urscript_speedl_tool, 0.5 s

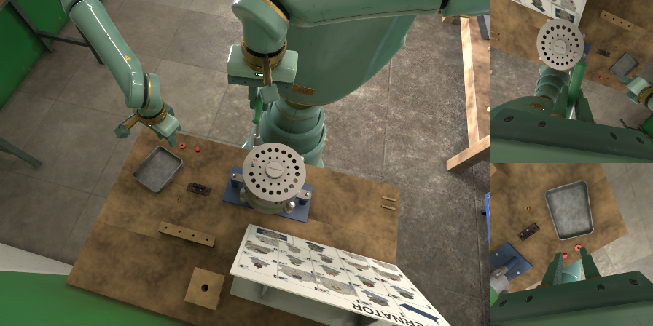R -217 683 383, 0 100 1, -82 0 58, 33. L 31 455 337, 1 100 0, -99 1 16, 14. Base. Camera 1574, 0 91 41, 100 0 0

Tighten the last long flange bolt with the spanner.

speedl(in_tool([0.000, 0.000, 0.000, 0.00, 0.00, 0.00]), a=5) # right
rq_move(179) # right
speedl(in_tool([-0.002, 0.002, 0.028, 0.00, 0.00, 0.05]), a=5) # left
rq_move(255) # left
set_base([0.000, 0.000, 0.000])
